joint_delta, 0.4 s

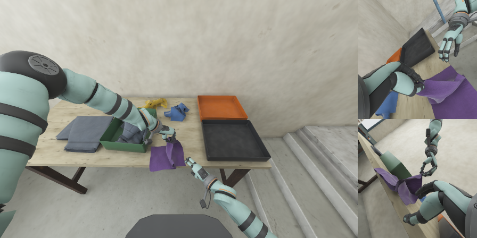R joints -6 23 -35 111 12 -13 8, 377 -55 827, 53 39 -76, 61 45 65, 53, tips 13 6 104, 18 72 105, 4 72 105. L joints 112 36 -135 97 36 8 67, 473 47 922, 0 -1 -100, -34 94 0, 0, tips 14 -35 103, 18 -46 105, 3 -45 104. Torso joints 292. Base. Head 0 40. Camera 116 0 1428, 71 0 -70, 0 -100 0

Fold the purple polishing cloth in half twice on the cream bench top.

R510449495430464552474500t500500500i500500500m500500500 Lt500493497i500506498m500502499 B500500500
